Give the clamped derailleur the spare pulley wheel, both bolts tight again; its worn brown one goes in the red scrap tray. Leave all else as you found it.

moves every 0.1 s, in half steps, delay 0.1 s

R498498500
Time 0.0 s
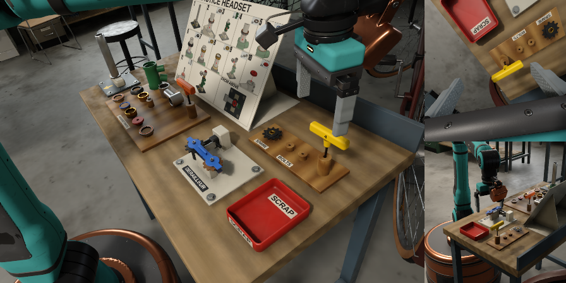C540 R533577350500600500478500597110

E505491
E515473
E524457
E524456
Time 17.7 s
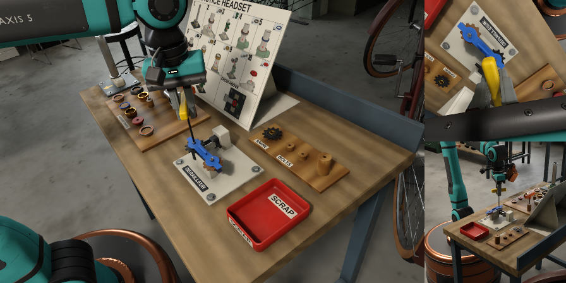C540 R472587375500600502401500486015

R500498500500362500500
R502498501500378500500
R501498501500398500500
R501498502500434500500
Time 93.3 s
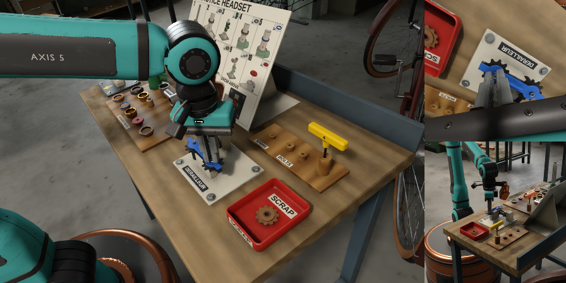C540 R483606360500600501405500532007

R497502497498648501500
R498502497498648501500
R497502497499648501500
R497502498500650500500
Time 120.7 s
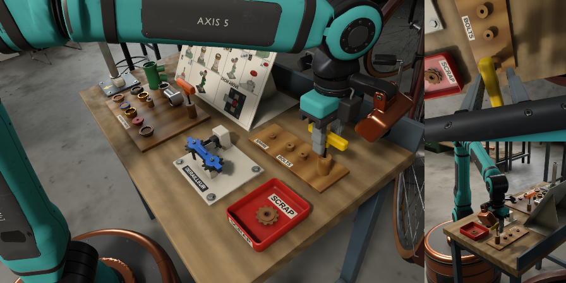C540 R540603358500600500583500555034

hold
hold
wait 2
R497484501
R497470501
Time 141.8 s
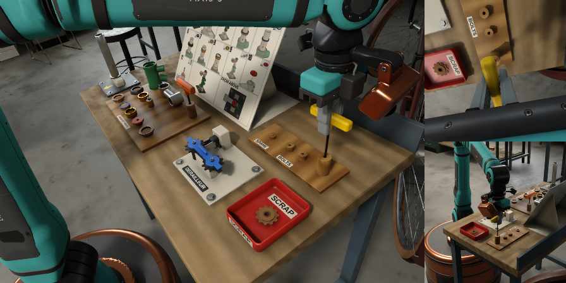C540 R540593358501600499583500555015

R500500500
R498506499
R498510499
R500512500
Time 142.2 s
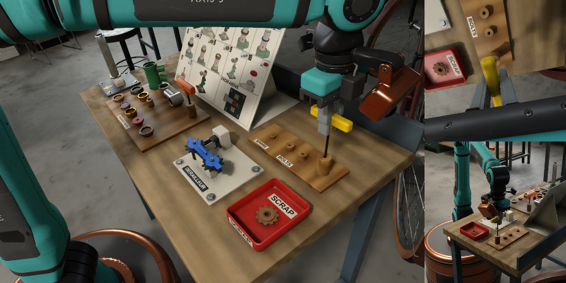C540 R540593358500600499583500555015

R500512500
R499512502
R497512501
R498510499
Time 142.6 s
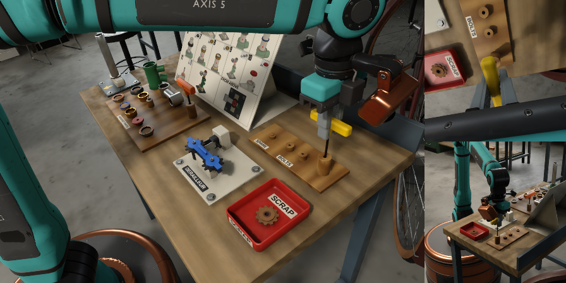C540 R540596358500600499583501555015

R498510499
R498512499
R498512499
R500512500
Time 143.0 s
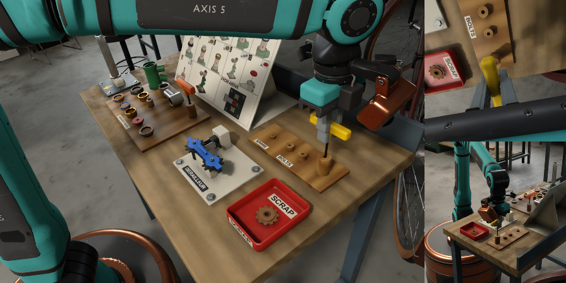C540 R540598358501600499583500555015

R500512500
R499512502
R499512502
R498510499
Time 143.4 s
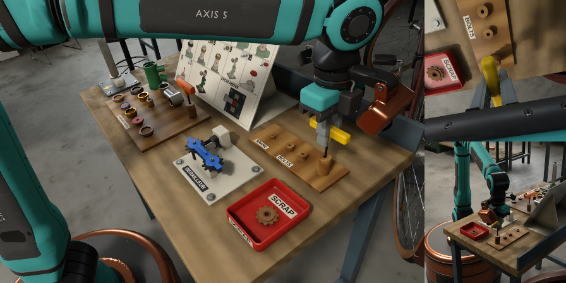C540 R540600358500600499583500555015

R498510499
R500512500
R500510500
hold
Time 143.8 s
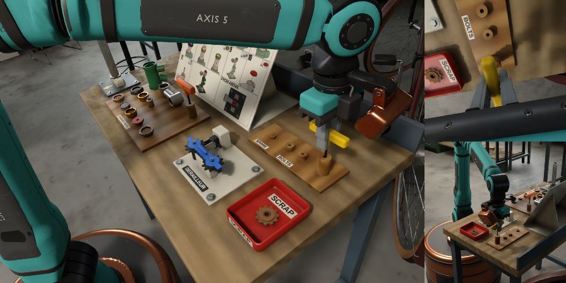C540 R540602358501600499583500555015

hold
hold
R498498499
R498498499500500500500
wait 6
R498498499500500500521
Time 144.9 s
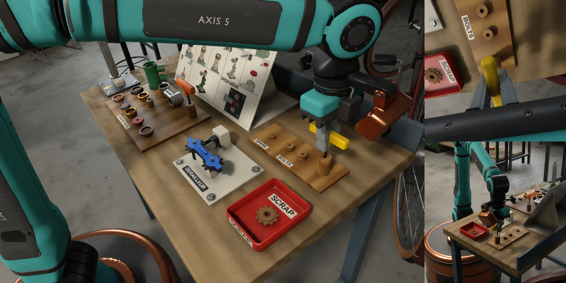C540 R540603358500600499583501555015

hold
hold
hold
hold
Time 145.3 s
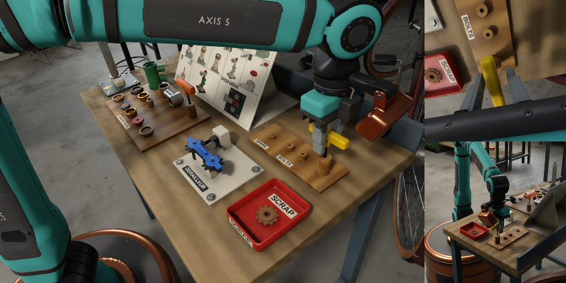C540 R540603358500600499583501555036

R499488502499500497500
R499476504
R498450503
R495422504
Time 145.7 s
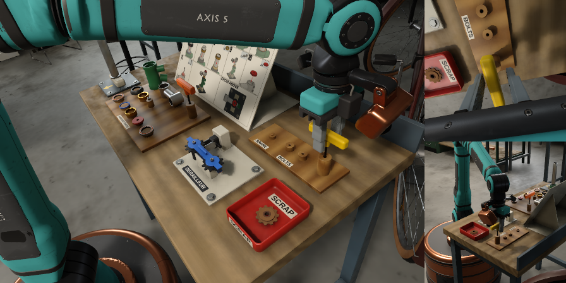C540 R540601358501600499583500555036

R498394503
R501374503502500501540
R503372502502500501540
R502380501502500501540
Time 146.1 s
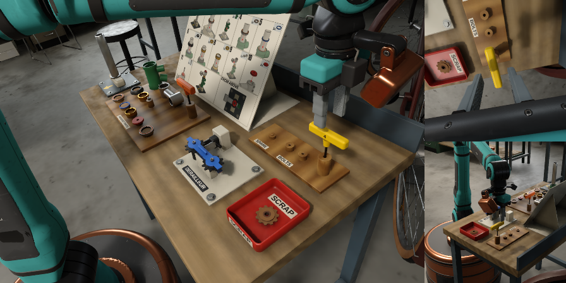C540 R540585358501600499583500555051

R497406501502500501500
R494434498
R494462498
R496480499
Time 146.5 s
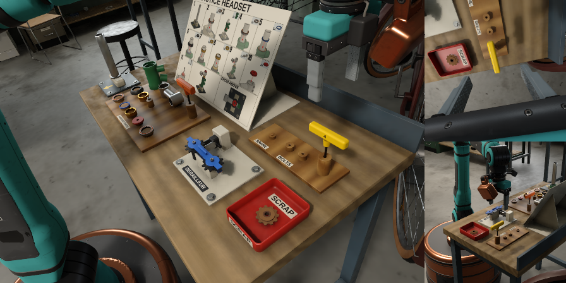C540 R540570358501600500583500555080

hold
hold
hold
hold
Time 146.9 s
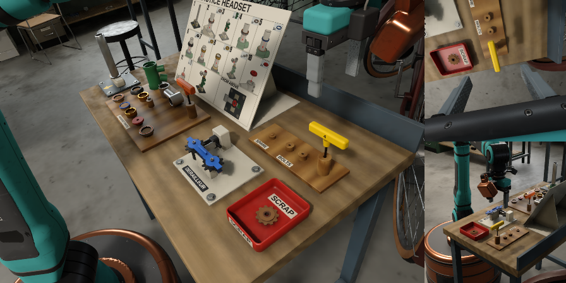C540 R540569358500600500583500555080

hold
hold
hold
hold
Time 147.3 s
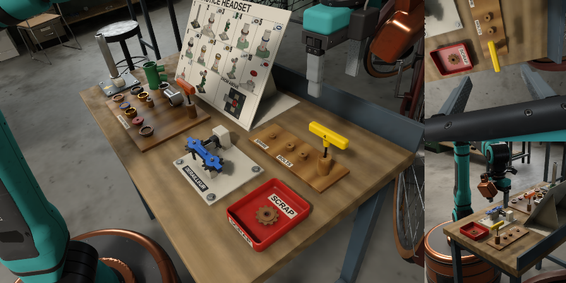C540 R540569358500600500583500555080

hold
hold
hold
hold
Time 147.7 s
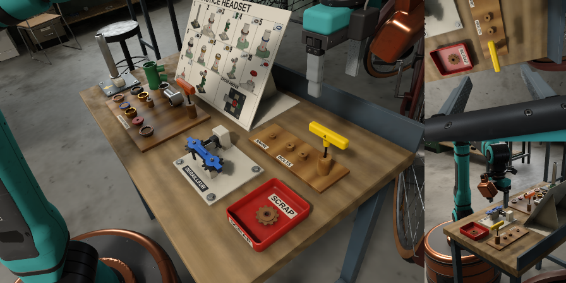C540 R540569358500600500583500555080

done
